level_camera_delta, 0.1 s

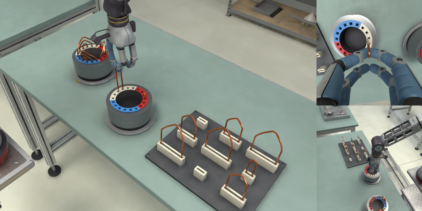R -108 600 784, 0 100 0, -63 0 78, 0, tips 18 -5 145, 18 5 145, -18 7 145, -18 -7 146. Base. Camera 1636, 1 71 71, 100 -1 0

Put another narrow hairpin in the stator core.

R499502502t500501500i500499499m500498499r500502499
